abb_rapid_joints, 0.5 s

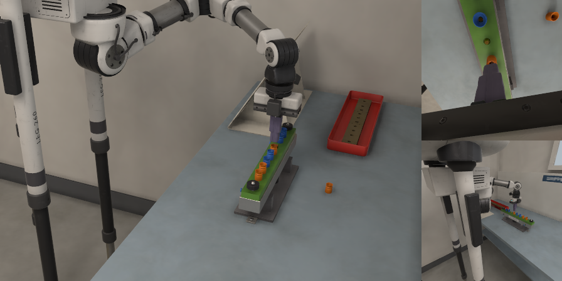R joints -69 104 95 115 79 80 47, 676 91 151, 1 0 -100, 100 -2 1, 0. Torso joints 685. Base. Camera 921 -1127 797, -29 83 -47, 94 34 3
MoveAbsJ [-69.4,104.3,94.6,115.3,79.2,79.6,47.0], vmax, fine, tool0;
g_MoveTo 0.0;
Set_torso [684.7];
Set_base [0.0,0.0,0.0];

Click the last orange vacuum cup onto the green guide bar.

MoveAbsJ [-67.9,104.3,94.4,112.4,78.6,80.3,48.4], vmax, fine, tool0;
g_MoveTo 34.0;
Set_base [-0.1,-0.1,0.0];
